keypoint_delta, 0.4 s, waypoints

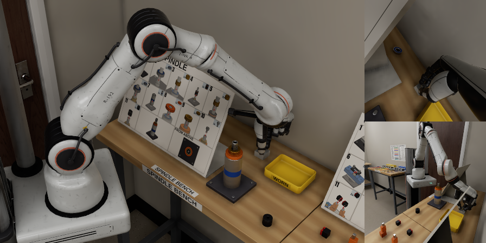R 267 1036 1272, 0 100 3, 27 -3 96, 8, tips 22 49 177, 33 77 178, 9 79 178, -14 61 79, -31 59 72. Base. Camera 1078, 0 60 80, 100 -1 0

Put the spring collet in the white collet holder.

R500500500498500494502500506t500496500i500504500m500504500r500500500l501500501 B500500500
